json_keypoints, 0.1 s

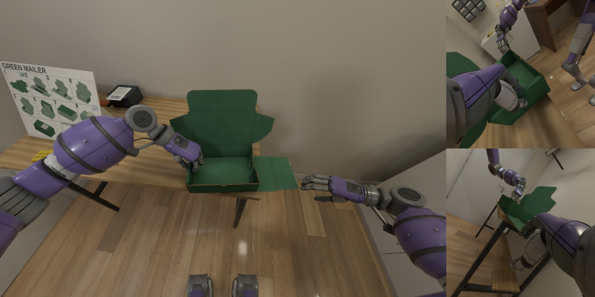R 365 -319 784, 23 53 -81, 32 75 58, 64, tips 15 7 124, 21 86 126, 4 86 125, -12 87 122. L 425 109 859, 0 0 -100, 17 99 0, 3, tips 16 -35 124, 22 -54 125, 4 -51 124, -12 -49 121. Base. Head 0 52. Camera 162 0 1306, 62 0 -79, 0 -100 0
{"right": {"points": [337.0, -383.0, 882.0, 351.3, -350.5, 759.9, 378.2, -287.8, 808.5], "thumb": [14.7, 7.4, 124.4], "index": [20.8, 86.0, 125.5], "middle": [4.1, 86.4, 125.4], "ring": [-12.2, 86.6, 121.6]}, "left": {"points": [425.0, 109.3, 978.7, 426.7, 120.4, 858.7, 422.9, 97.9, 858.7], "thumb": [16.3, -34.8, 123.7], "index": [21.6, -54.0, 125.3], "middle": [4.4, -51.2, 124.4], "ring": [-12.1, -48.6, 120.7]}, "base": [0.0, 0.0, 0.000], "head": [-0.001, 0.908]}

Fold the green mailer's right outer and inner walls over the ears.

{"right": {"points": [333.4, -382.7, 844.5, 353.9, -337.0, 727.6, 379.3, -280.5, 784.4], "thumb": [14.8, 7.1, 124.4], "index": [20.8, 86.2, 125.5], "middle": [4.1, 86.8, 125.4], "ring": [-12.2, 86.7, 121.7]}, "left": {"points": [424.4, 109.2, 973.9, 425.9, 119.0, 853.9, 422.5, 99.3, 853.9], "thumb": [16.3, -73.9, 102.6], "index": [18.4, -30.2, 112.4], "middle": [5.0, -37.9, 116.5], "ring": [-11.0, -45.4, 119.1]}, "base": [0.0, 0.1, 0.000], "head": [0.000, 0.907]}
